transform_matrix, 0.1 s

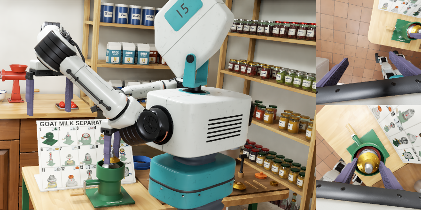R 466 4 973, 0 0 -100, 44 -90 0, 67. L 426 310 1208, 0 0 -100, 0 -100 0, 128. Base. Camera -799 1010 1530, 70 -69 -20, -69 -72 8
right matrix: 0.899 0.437 -0.002 0.466 0.437 -0.899 -0.003 0.004 -0.003 0.002 -1.000 0.973; gripper: 0.067
left matrix: 1.000 0.000 0.000 0.426 0.000 -1.000 0.000 0.310 0.000 0.000 -1.000 1.208; gripper: 0.128
base: 0.000 0.000 0.000

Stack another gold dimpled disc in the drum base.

right matrix: 0.900 0.436 0.002 0.466 0.436 -0.900 -0.002 0.004 0.001 0.002 -1.000 0.955; gripper: 0.061
left matrix: 1.000 0.000 0.000 0.426 0.000 -1.000 0.000 0.310 0.000 0.000 -1.000 1.207
